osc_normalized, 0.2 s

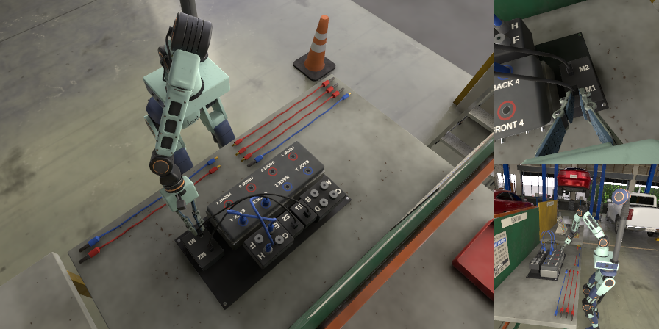R 485 -281 104, 48 -6 -87, -3 -100 5, 14. Base. Camera 881 -370 1161, -39 31 -87, 63 78 -1

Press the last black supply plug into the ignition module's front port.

[0.000, 0.000, -0.007, 0.000, 0.000, 0.000, 0.90, 0.000, 0.000, 0.000]
